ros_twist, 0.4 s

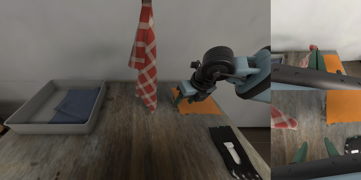R 527 -210 942, 25 4 -97, 16 -99 0, 50. L 606 -27 1306, 82 -22 -53, -25 -97 0, 2. Base. Head 0 40. Camera 216 0 1269, 76 0 -64, 0 -100 0

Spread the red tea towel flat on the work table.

right_twist: {linear: {x: 0.000, y: 0.000, z: 0.000}, angular: {x: 0.00, y: 0.00, z: 0.00}}
right_gripper: {position: 0.050}
left_twist: {linear: {x: 0.000, y: 0.000, z: 0.000}, angular: {x: 0.00, y: 0.00, z: 0.00}}
left_gripper: {position: 0.000}
cmd_vel: {linear: {x: 0.000, y: 0.000}, angular: {z: 0.000}}
head: {pan: 0.00, tilt: 0.00}
